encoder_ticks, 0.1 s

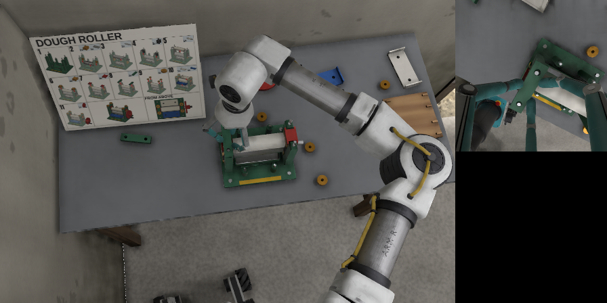R joints 87 54 -83 94 -89 91 -38, 532 -223 176, -1 8 -100, -21 -97 -7, 27, tips 0 -20 201, 18 9 199, -17 10 199. Torso joints 371. Base. Camera 182 -110 1179, 30 -9 -95, -30 -95 0
3041,2659,1101,3115,1037,3087,1619,27,0,-20,201,18,9,199,-17,10,199,371,0,0,2048

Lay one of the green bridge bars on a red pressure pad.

3035,2659,1099,3114,1033,3080,1618,12,0,-2,195,16,-3,196,-15,-2,197,371,0,0,2048
